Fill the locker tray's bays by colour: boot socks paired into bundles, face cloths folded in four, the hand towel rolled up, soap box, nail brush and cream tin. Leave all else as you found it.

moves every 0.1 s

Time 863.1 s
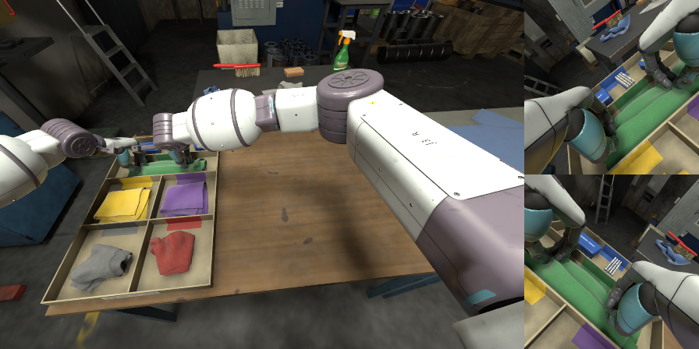C550 R424642381500600494474506596000t522552649i529572652m506574652e542555339 L380642377500600494492494401003t523451650i530428653m506427652e337564249 E494550

R500502501498500499500i500489496m500494498 Lt501484494i500514496m500506499
R499501501t502515494 L500501502498500500500t501483494
R499501501499500500500t502516494i499488496m501494498 L499501501i500514495m500506498
R499501501499500500500 L499501501498500500500t501481493i499515495m501506498
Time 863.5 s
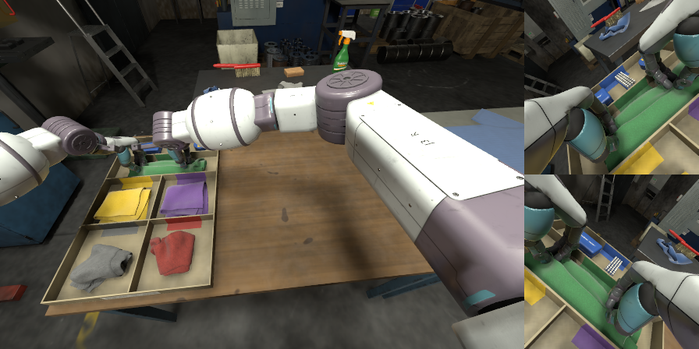C550 R424643381501600492474508596000t522553650i529571653m506573653e541556339 L380642378500600492492492401002t523451650i530430653m506429653e337565251 E494550

Ri500488496m501493498 Lm501506498
R499501500499500500500t502517493i500487495m500493498 L500501501t501480493m500507498
Lt501479492i499516494
Rm500493497
Rt502518493 Lt501478491i499517493m501507497
Ri500487495
hold
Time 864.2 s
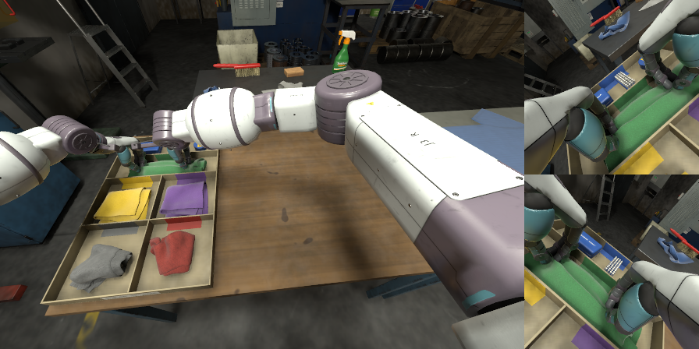C550 R424642381501600491474509596000t523553650i530571653m506572653e541556339 L380642378500600491492491401001t523452651i529430654m506431653e337565251 E494550

Ri500486495m500492497 Lm500507497
hold
R500500500t502518492 L499500500
R500498500t502519492 L499498500
R500495499501500500500 L499495499
R500492499 L500492499501500499500
